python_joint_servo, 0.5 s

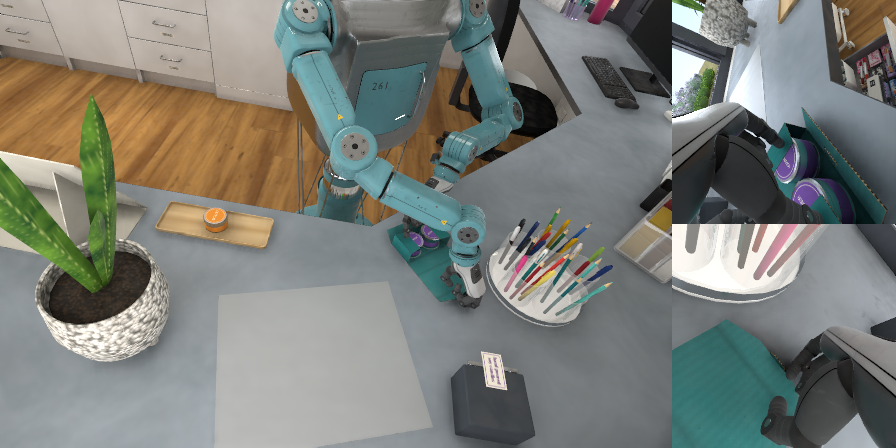R joints 68 4 -72 47 48 -63 31, 592 -52 7, -30 -7 -95, 93 21 -31, 12, tips 18 31 107, 16 72 110, 6 43 74. L joints 48 23 -71 108 37 -58 -19, 419 -30 53, 35 1 -93, -4 100 0, 55, tips 16 1 124, 15 -94 126, 6 -44 74. Torso joints 285. Base. Camera 851 -627 773, -54 40 -74, 48 87 12
right.servo_j([1.186, 0.072, -1.261, 0.821, 0.835, -1.108, 0.550])
right.gripper.move(0.012)
right.move_thumb(0.018, 0.031, 0.107)
right.move_index(0.016, 0.072, 0.110)
right.move_middle(0.006, 0.043, 0.074)
left.servo_j([0.840, 0.402, -1.239, 1.893, 0.638, -1.012, -0.332])
left.gripper.move(0.055)
left.move_thumb(0.016, 0.001, 0.124)
left.move_index(0.015, -0.094, 0.126)
left.move_middle(0.006, -0.044, 0.074)
torso.move(0.285)
base.move(0.000, 0.000, 0.000)

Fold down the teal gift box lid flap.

right.servo_j([1.231, 0.178, -1.270, 1.090, 0.906, -1.317, 0.650])
right.gripper.move(0.005)
right.move_thumb(0.018, 0.030, 0.107)
right.move_index(0.019, 0.058, 0.107)
left.servo_j([0.655, 0.434, -1.290, 1.984, 0.076, -0.917, -0.274])
left.gripper.move(0.039)
left.move_thumb(0.019, -0.004, 0.125)
left.move_index(0.015, -0.092, 0.126)
